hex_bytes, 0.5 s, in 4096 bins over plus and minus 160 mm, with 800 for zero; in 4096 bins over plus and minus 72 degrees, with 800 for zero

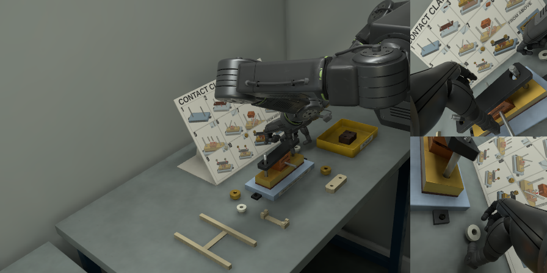R 219 810 1354, 0 100 0, -100 0 -2, 30, tips 13 10 91, 13 69 91, 5 37 63, -9 33 56, -18 33 50. L 143 713 1206, -3 100 2, 73 3 -69, 60, tips 12 11 103, 13 -87 104, 5 -36 63, -8 -34 56, -18 -33 50. Base. Camera 832, -5 48 88, 99 11 0

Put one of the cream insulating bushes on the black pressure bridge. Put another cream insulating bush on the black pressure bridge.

7FD7FD8018008008009FF8008008008008008008008008008008008008008008006228147D57FE8068F169B8017877F98048A27BD800800800800800800800800800800800800
